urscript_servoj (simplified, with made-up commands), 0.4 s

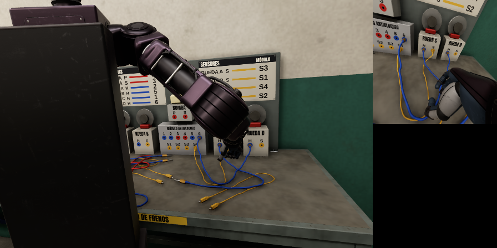R joints -58 26 38 113 57 -34 29, 197 -419 97, 26 36 -89, 70 -71 -8, 13, tips 14 21 91, 14 58 91, 5 37 62, -8 34 56, -18 33 50. Torso joints 884. Base. Camera -543 -204 423, 97 -11 -22, -13 -99 -7
servoj([-1.0087, 0.4551, 0.6677, 1.9801, 0.9961, -0.5873, 0.4979])
rq_move(213)
set_thumb([0.014, 0.021, 0.091])
set_index([0.014, 0.058, 0.091])
set_middle([0.005, 0.037, 0.062])
set_ring([-0.008, 0.034, 0.056])
set_little([-0.018, 0.033, 0.050])
set_torso([0.884])
set_base([0.000, 0.000, 0.0000])

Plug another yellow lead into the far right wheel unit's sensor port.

servoj([-1.1222, 0.4714, 0.6822, 1.8987, 1.5397, -0.5643, -0.2003])
set_thumb([0.014, 0.022, 0.091])
set_index([0.014, 0.057, 0.091])
set_middle([0.005, 0.037, 0.063])
set_base([0.000, 0.000, 0.0002])
